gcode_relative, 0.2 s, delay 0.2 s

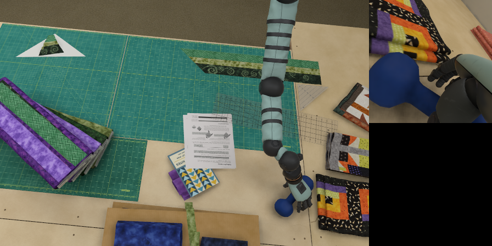R 631 166 32, 0 0 -100, 65 76 0, 89, tips 15 -5 124, 25 98 126, 5 98 125, -15 99 122, -38 96 106. Base. Camera 1011 -327 1296, -47 0 -88, -9 100 4

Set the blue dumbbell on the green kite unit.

G91 G1 X-0.2 Y0.1 Z-2.7 A0.0 B0.0 C0.0 S87.9
